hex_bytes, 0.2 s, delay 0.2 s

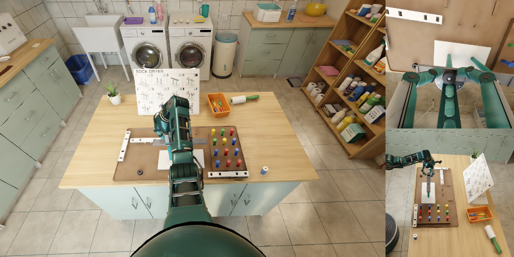R -117 658 509, 1 100 0, 93 -1 -36, 36, tips 0 -26 153, 23 13 152, -23 13 152. Base. Head 5 49. Camera 1714, 0 75 66, 100 0 0

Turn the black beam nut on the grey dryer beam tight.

8098057FD7FE7F941BDD58008218017D67E88018347E0801800800800800800
